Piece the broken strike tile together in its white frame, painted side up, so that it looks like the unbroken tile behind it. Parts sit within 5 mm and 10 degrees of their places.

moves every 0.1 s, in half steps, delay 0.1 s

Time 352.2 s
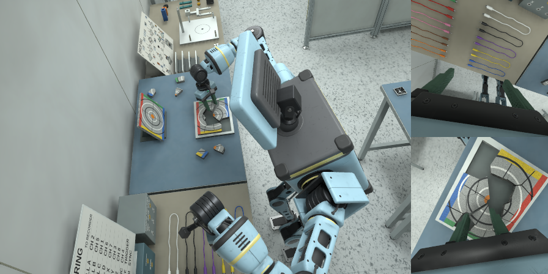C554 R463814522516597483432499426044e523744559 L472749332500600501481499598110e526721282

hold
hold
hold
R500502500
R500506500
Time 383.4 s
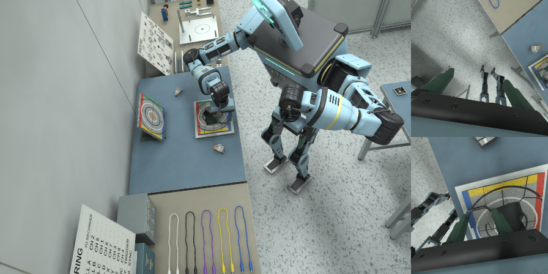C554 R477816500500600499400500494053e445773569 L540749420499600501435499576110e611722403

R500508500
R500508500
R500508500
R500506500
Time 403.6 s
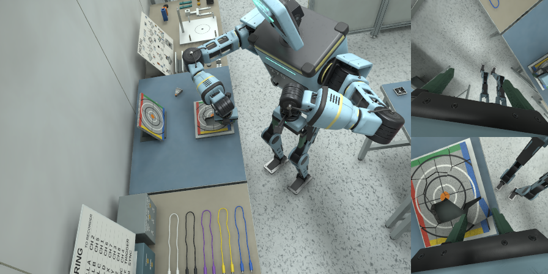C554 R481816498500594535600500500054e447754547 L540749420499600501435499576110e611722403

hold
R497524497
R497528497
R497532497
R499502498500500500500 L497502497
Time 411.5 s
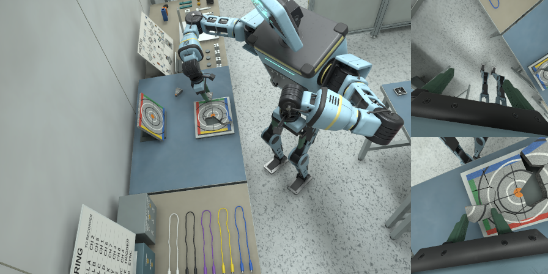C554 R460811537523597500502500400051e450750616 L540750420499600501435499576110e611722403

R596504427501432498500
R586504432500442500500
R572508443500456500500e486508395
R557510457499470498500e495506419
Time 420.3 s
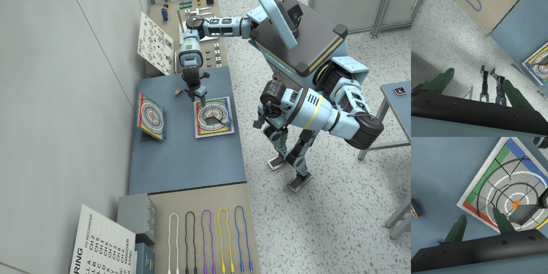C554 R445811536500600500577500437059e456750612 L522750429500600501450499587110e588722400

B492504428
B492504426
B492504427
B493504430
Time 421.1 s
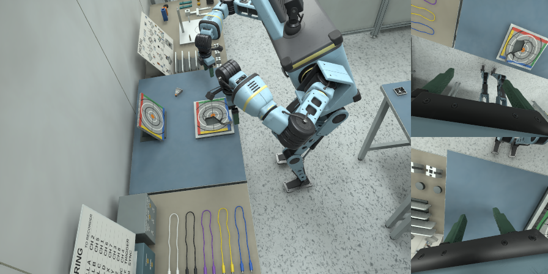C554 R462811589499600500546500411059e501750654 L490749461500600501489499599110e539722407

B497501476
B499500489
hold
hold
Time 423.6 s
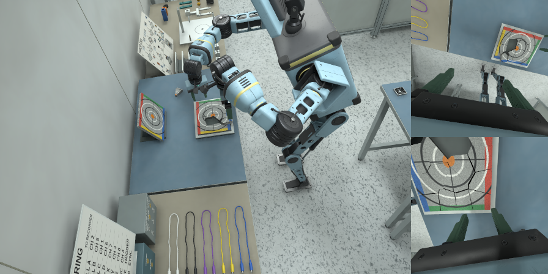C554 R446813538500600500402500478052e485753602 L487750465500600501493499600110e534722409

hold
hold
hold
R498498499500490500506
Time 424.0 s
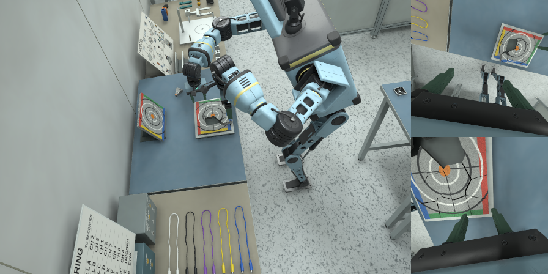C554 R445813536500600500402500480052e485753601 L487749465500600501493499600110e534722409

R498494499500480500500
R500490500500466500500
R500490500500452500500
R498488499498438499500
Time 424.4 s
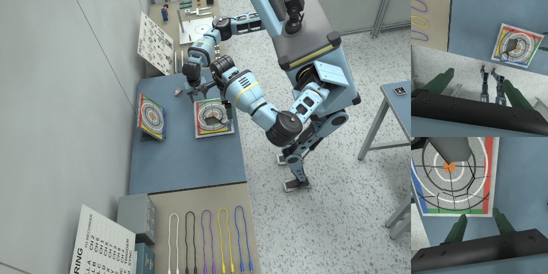C554 R445812536500600500408500461058e485753601 L487750465500600501493499600110e534722409

R499488498498428499500e500490500
R497492495499424502500e499488496
R496498493499426502500
R498502493500434500500
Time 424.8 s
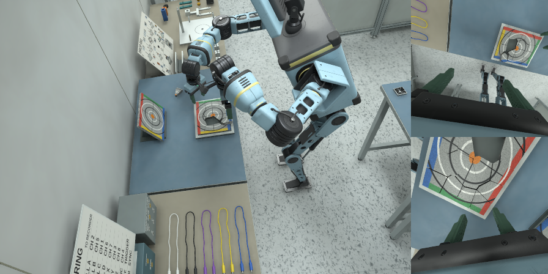C554 R444810535500600499442499419058e485751601 L487750465500600501493499600110e534722409

R498506493500446500500
R497508495500460500500
R499508498500474500500
R500504500500488500500
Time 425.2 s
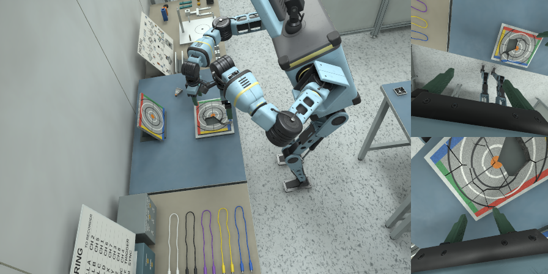C554 R444811534500600499475499403058e485753599 L487750465500600501493499600110e534722409

R500502500500496500500
hold
R500500500
hold
R500504500
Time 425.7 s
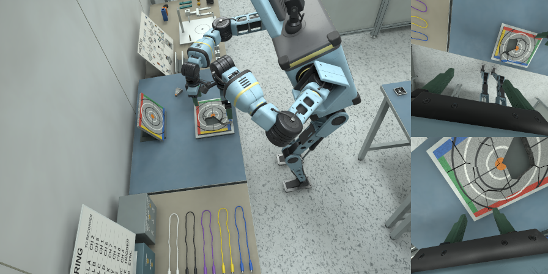C554 R444811534500600499479499402058e485753599 L487750465500600501493499600110e534722409

R500510500
R500512500
R500510500
R500510500
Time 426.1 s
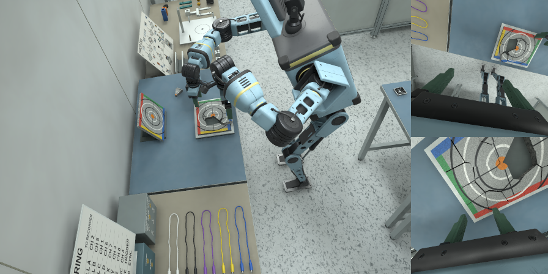C554 R444814534500600499479499402058e485754599 L487750465500600501493499600110e534722409

R500512500
R500512500
R500512500
R500512500
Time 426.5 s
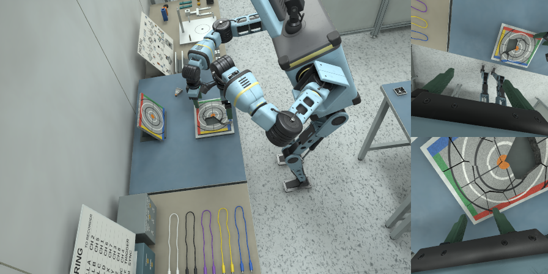C554 R444816534500600499479499402058e485755599 L487750465500600501493499600110e534722409

R500512500
R500510500
R500510500
R500512500
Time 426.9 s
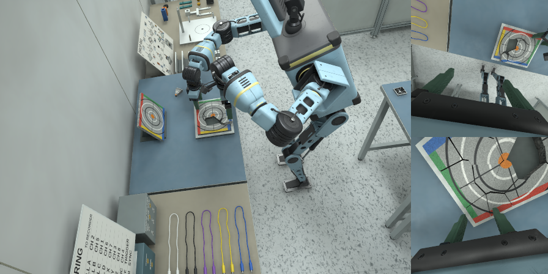C554 R444819534500600499479499402058e485757599 L487750465500600501493499600110e534722409

R500512500e500498500
R500500500e500500500
hold
hold
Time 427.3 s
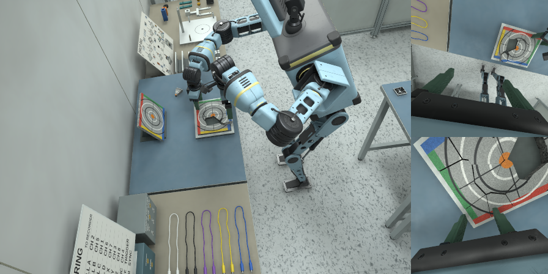C554 R444819534500600499479499402058e486757599 L487750465500600501493499600110e534722409

hold
hold
hold
R500484500500502500508
R505466497501506498500
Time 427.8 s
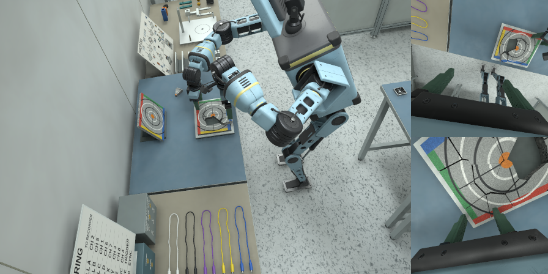C554 R444818534500600499478499402060e485757599 L487750465500600501493499600110e534722409

R519452485499520496500
R538448466498538493500
R561458443495558488500
R582474425492576485500e501498477
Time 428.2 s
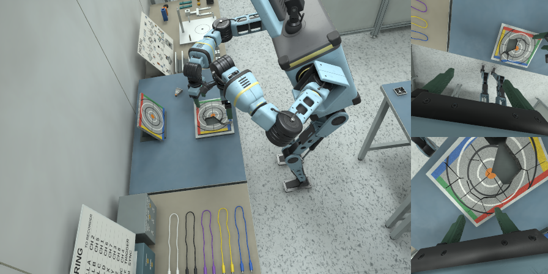C554 R452807527505600496452499412066e485753596 L487749465500600501493499600110e534722409

R588490418488582486500e501506482
R586496418485582487500e502514486
R577504425486572490500e503518484
R568508435490556493500e503516482
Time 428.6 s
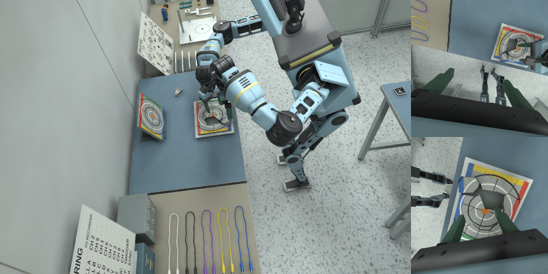C554 R471806509508598482411499455066e486755593 L487750465500600501493499600110e534722409

R551506451493538496500
R533508466495524496500
R520506481497512497500
hold
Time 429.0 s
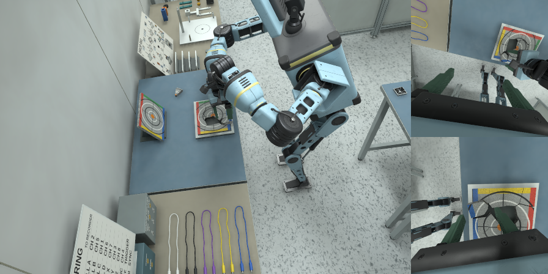C554 R479808501506597477403500474066e486758589 L487750465500600501493499600110e534721409

hold
hold
hold
R500494500498508499500
R500490500496518501500
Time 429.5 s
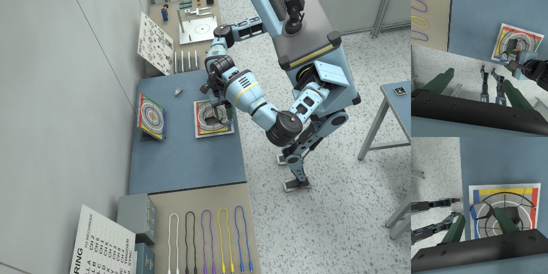C554 R479808501506597477403500475066e486758589 L487750465500600501493499600110e534721409

R502494501494530500500
R506500502492538500500
R505506504492532500500
R504508501494522500500
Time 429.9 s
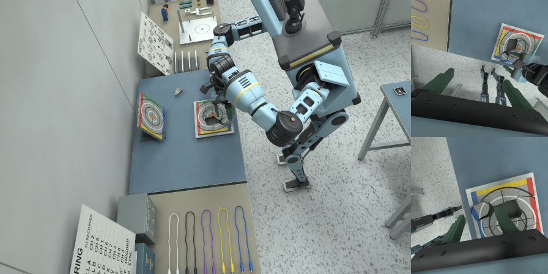C554 R480807501500595470400500500066e486759594 L487750465500600501493499600110e534721409

R502506501498512499500
hold
hold
R500502500
R499504498
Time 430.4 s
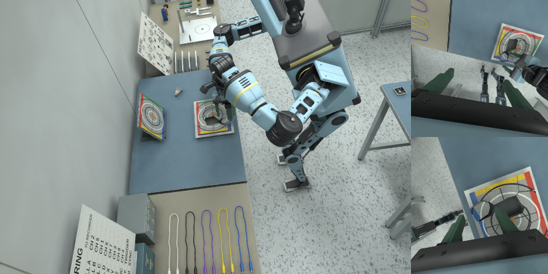C554 R480808501498595469400500506066e486760595 L487750465500600501493499600110e534721409

R500506494500498500500
R500508492502498501500
R499510491502498501500
R500510494502498501500
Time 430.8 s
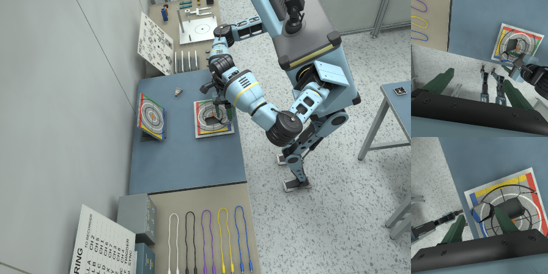C554 R480809500498595470400500504066e486760593 L487750465500600501493499600110e534721409

R499510496502498501500
R499510498
R499510496500498500500
R501510496e499498496
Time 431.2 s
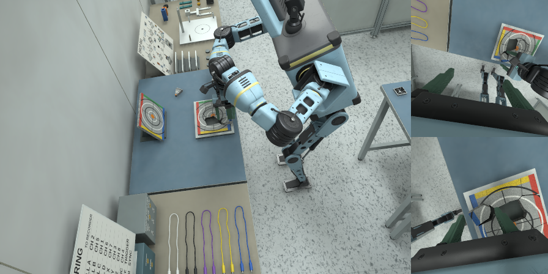C554 R480812499499596471400499503066e487761591 L487750465500600501493499600110e534721409

R501510498
R500510500
R500512500
R500512500
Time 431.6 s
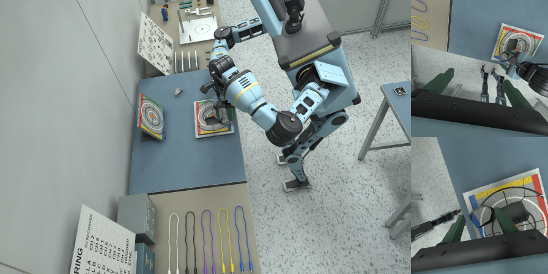C554 R480814499499596471400500503066e487762591 L487749465500600501493499600110e534722409

R500510500
R500510500
hold
R500504500
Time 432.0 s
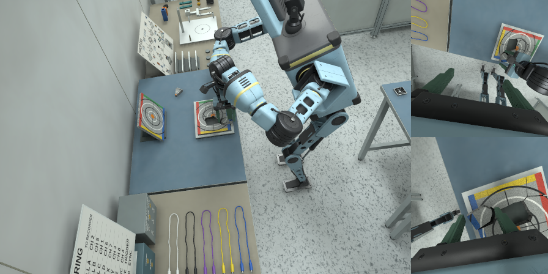C554 R480816499499596471400500503066e487763591 L487750465500600501493499600110e534722409

hold
R500500500
R500498500502500499460
R500500500502500499460
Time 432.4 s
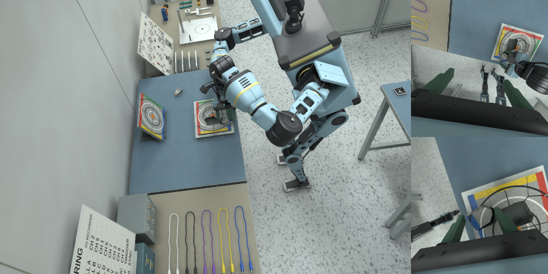C554 R480817499499596471400500503066e487763591 L487750465500600501493499600110e534722409

R500500500500500500460
R500500500498500499490
R500500500500500500490
R500488500500500500490
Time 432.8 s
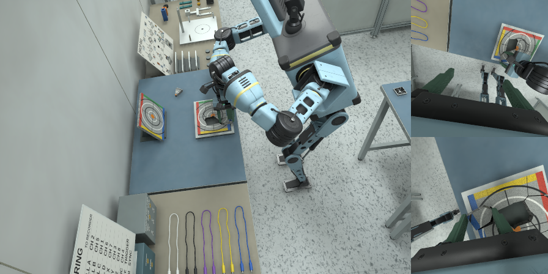C554 R480816499499596471400500503054e487763591 L487750465500600501493499600110e534722409

R500474500
R493474502515510498500
R488488507537524497500
R490500505541528496500
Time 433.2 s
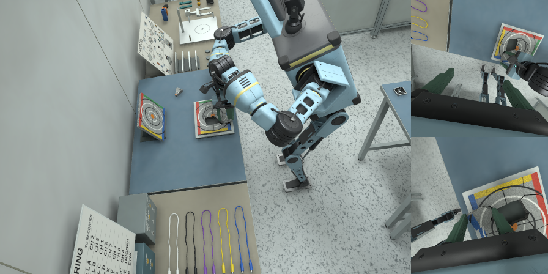C554 R479813499499597476400500506054e487760589 L487749465500600501493499600110e534722409

R493510504532522497500
R497510503520514498500
hold
hold
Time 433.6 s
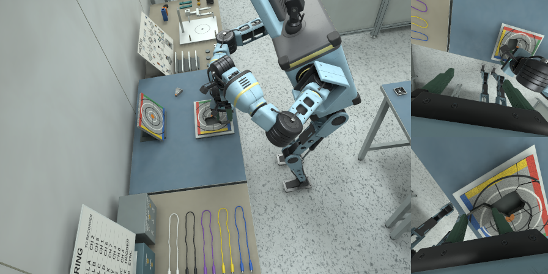C554 R478814500500600500403500523054e489756575 L487750465500600501493499600110e534722409

hold
hold
R498502499500498500500
R498506499500496500500
R499510498
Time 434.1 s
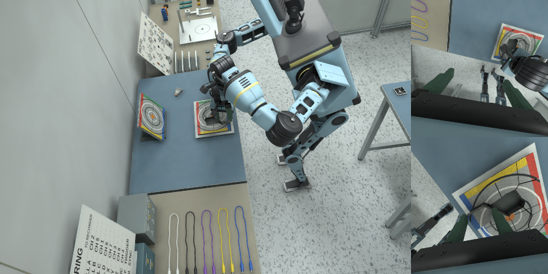C554 R478814500500600500403500522054e489756576 L487750465500600501493499600110e534722409

R501510498
R500510500
R500510500
R500512500
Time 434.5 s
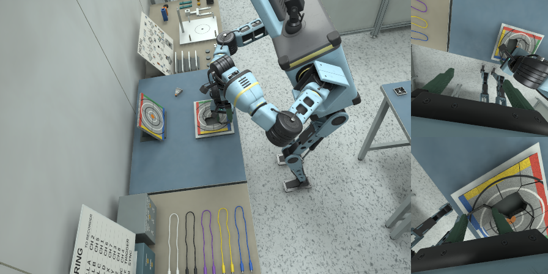C554 R477817500500600500402500521054e490758575 L487750465500600501493499600110e534722409

R500512500
R500508500
hold
R502500501
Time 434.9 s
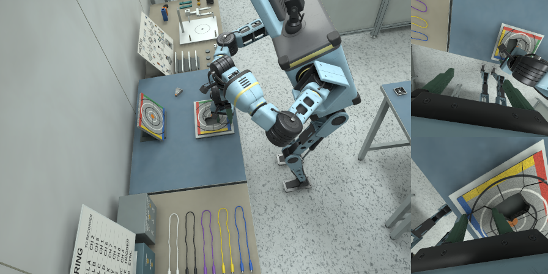C554 R477819500500600500402500521054e490759575 L487750465500600501493499600110e534722409

hold
R500500500
hold
R500500500500500500513
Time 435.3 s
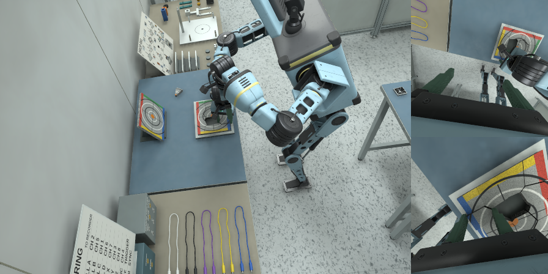C554 R478819500500600500402500521054e490759575 L487750465500600501493499600110e534722409

hold
hold
hold
hold
R498490501500498500500e498486506
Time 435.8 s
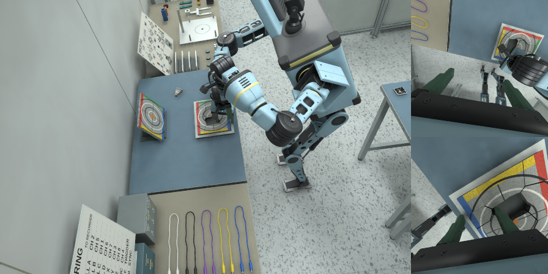C554 R478819500500600500402500521067e490759575 L487750465500600501493499600110e534722409

R496474505
R480468519500492500500
R459472540500484500500
R436480564502472499500
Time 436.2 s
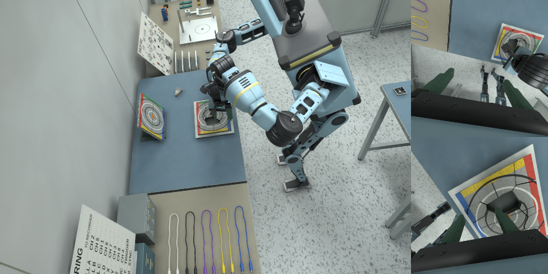C554 R473813504500600500401500515067e488755579 L487750464500600501493499600110e534722409

R421488580504460499500
R413494586506452500500
R410498588508448502500e492486548
R410500590508444502500e493486542
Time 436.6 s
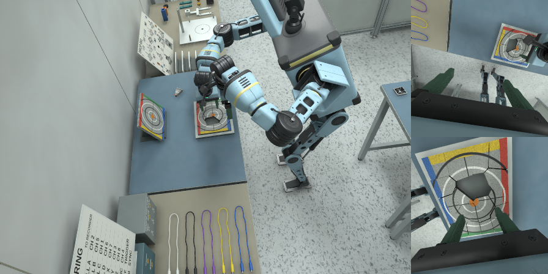C554 R454811523499600504402500480067e486753591 L487750465500600501493499600110e534722409

R410500590506442502500e496490541
R408498589505440504500
R408500587505440504500
R408502587505444504500
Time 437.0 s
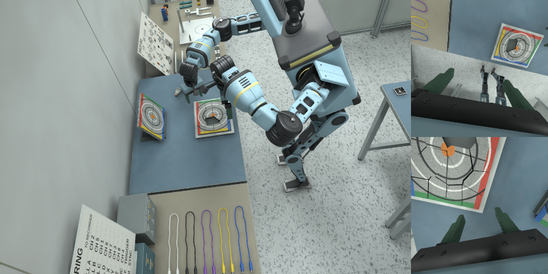C554 R434811543494600507421500439067e485751599 L487750465500600501493499600110e534722409

R411502586505450506500
R420504578505460506500
R432506565503470505500
R451508545501478502500
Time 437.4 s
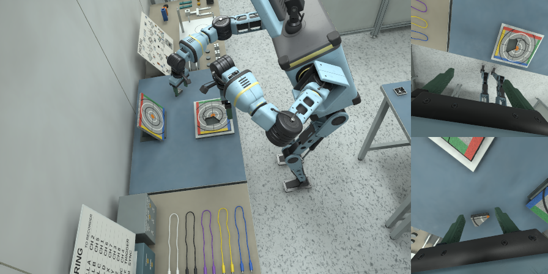C554 R417812560489599507443500418067e485752600 L487750465500600501493499600110e534722409

R465508531501486502500
R483506516
R494502505
R498500499
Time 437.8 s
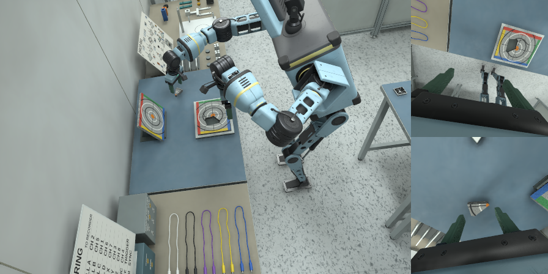C554 R412813564488599507448500414067e485753599 L487750465500600501493499600110e534722409

R500500500500500500500
hold
R500510500
R500522500
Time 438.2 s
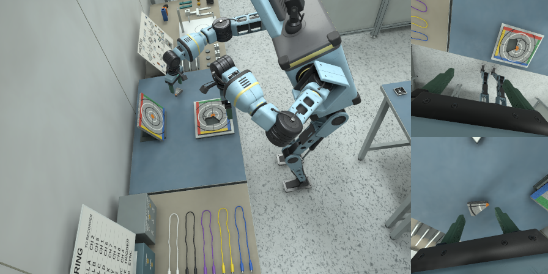C554 R412814564488599507448500414067e485754598 L487749465500600501493499600110e534722409

R500530500
R498532499
R501530498
R501520498
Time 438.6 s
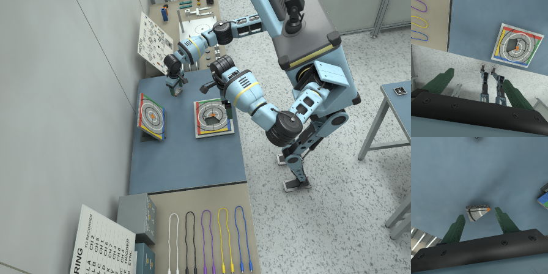C554 R412820564488599507448500414067e486757597 L487750465500600501493499600110e534722409

R500510500
hold
hold
hold
R500500500500500500460
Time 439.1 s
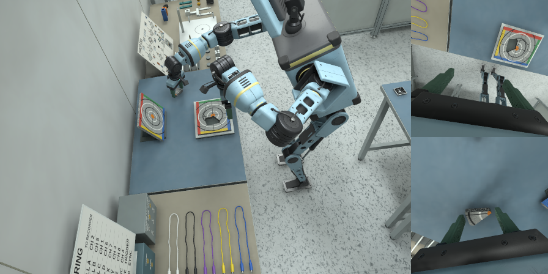C554 R412822564488599507448500414067e486758597 L487750465500600501493499600110e534722409

R500500500500500500460
R500500500500500500460
R500500500500500500490
R500496500500500500490
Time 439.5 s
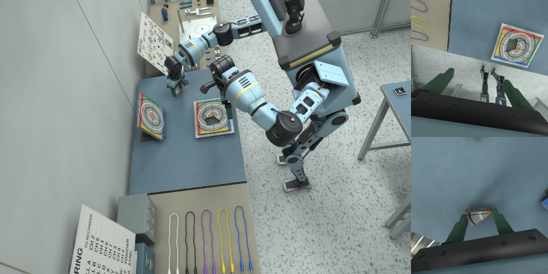C554 R412822564488599507448500414054e486758597 L487750465500600501493499600110e534722409

R500480500500500500490
R504464495500504500500e497474510
R519454479500522500500e497466510
R538454459500544500500
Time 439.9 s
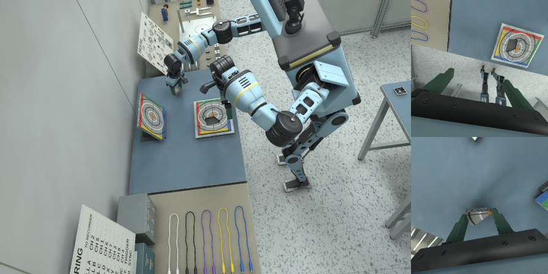C554 R413815562488599508442499418054e485754598 L487750465500600501493499600110e534722409

R554466441500564500500
R563484429500578500500
R564494428501586498500
R563498431501590498500e505498456
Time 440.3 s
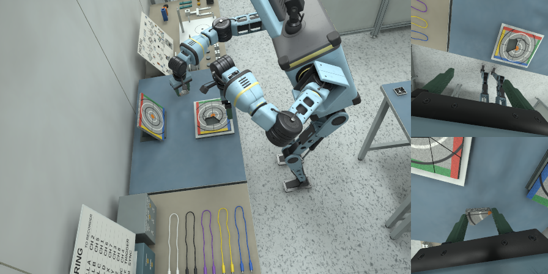C554 R426810548494599513408499462054e485751594 L487750465500600501493499600110e534722409

R562500433500592500500e506498460
R563498431500596500500e508504461
R563502431498596499500e505508462
R561500431498596499500e506508466
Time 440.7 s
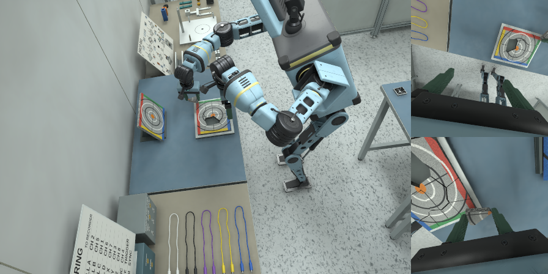C554 R440810533504599513405499532054e487752585 L487750465500600501493499600110e534722409

R563500429500598500500e508508467
R567502424500596500500e508510467
R566506422498588499500e509510469
R560510428498574499500
